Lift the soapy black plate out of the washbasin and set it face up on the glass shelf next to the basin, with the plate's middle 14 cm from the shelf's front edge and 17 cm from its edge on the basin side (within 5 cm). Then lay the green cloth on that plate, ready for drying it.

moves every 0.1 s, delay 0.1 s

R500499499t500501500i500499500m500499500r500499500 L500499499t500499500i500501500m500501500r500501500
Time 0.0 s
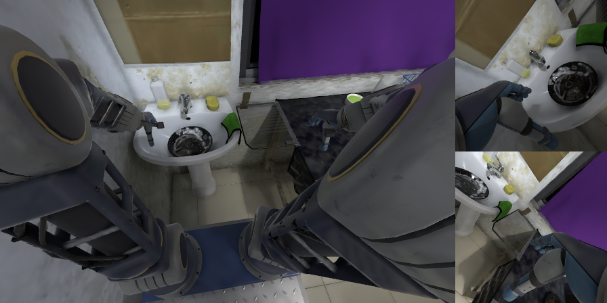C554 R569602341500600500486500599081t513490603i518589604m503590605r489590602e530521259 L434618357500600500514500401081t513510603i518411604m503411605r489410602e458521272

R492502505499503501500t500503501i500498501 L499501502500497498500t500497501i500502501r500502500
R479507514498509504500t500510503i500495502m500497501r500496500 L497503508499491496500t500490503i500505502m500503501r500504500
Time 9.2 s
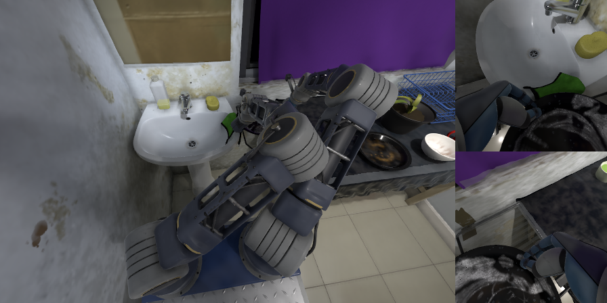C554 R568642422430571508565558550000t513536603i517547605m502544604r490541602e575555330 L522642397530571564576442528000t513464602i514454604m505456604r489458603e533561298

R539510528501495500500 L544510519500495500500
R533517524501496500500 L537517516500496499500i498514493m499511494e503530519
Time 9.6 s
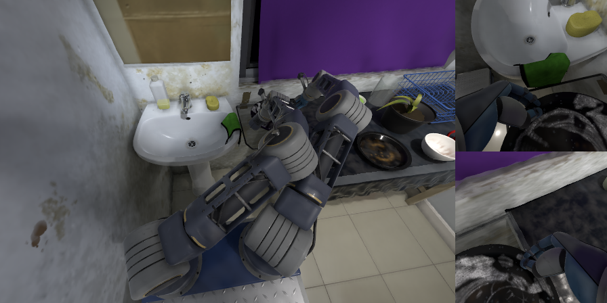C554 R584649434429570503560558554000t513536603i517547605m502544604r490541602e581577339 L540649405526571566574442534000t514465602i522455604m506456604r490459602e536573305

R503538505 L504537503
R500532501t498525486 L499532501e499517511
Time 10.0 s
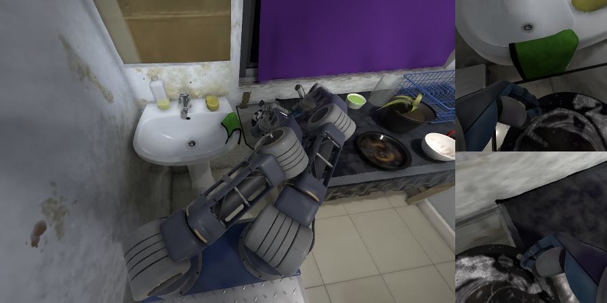C554 R586665436429571503560558555000t513536603i517547605m502544604r490541602e581592344 L541665407525571566574442534000t514465602i519454604m506456604r490459602e536583310

L500505498
Lt500477488i500516492
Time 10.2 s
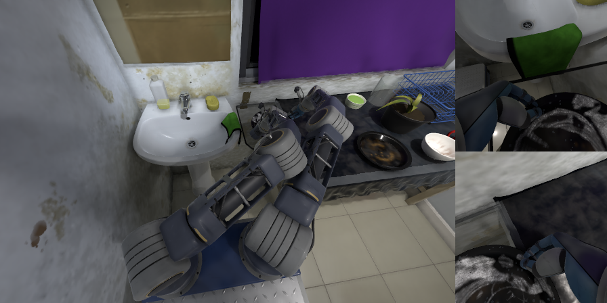C554 R586667436429571503560558555000t513536603i517547605m502544604r490540602e581594344 L541667407525570566574442533000t513465602i516454604m506456604r490459602e536584311

hold
R499501498 L499499499
hold
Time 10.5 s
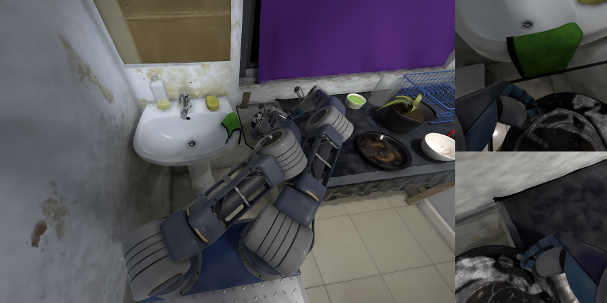C554 R586667436429571503560558555000t513536603i517547605m502544604r490540602e581594344 L542667407526570566574442533000t513465602i516454604m506456604r490459602e536585311

hold
R500500499499500500500t498516493i500488495m501496498r500498499 Lt500485493i500510495m498507496r500502499
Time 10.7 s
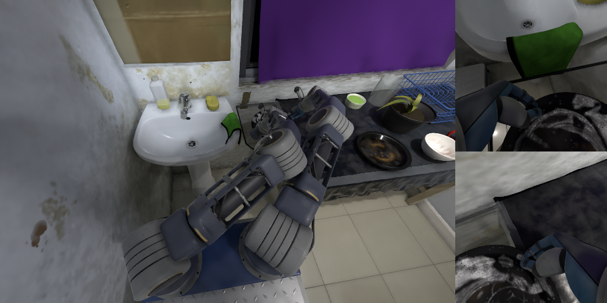C554 R586667436430571503560557555000t513536603i517547605m502544604r490540602e581594344 L542667407526570566574442533000t513465602i516454604m506456604r490459602e536585311

Rt499503499i500498499m500499500r500499500 L498498499t500497499i500502499m500501499r500501500
R500499500t500498500i500502500m500502500r500502500 Lt500502500i500498500m501498500r500498500
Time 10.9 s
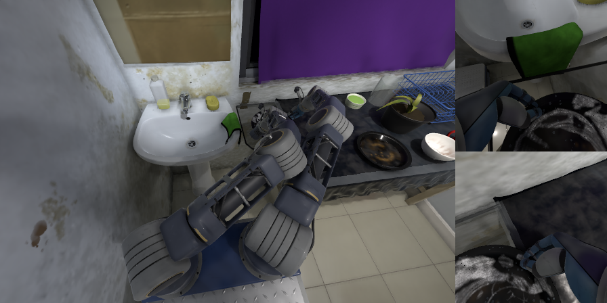C554 R586667436429571503560558555000t513535603i517547605m503544604r490541602e580595344 L541667407526570566574442533000t513465602i516454604m505456604r490459602e536585311

R501498500t500500499i500501500m500501500r500501500 L498497498t500501500i500499500m501499500r500499500
R503496501t500499500i500502500m500503500r500503500 L496495497t500502500i500498500m501498500r500497500
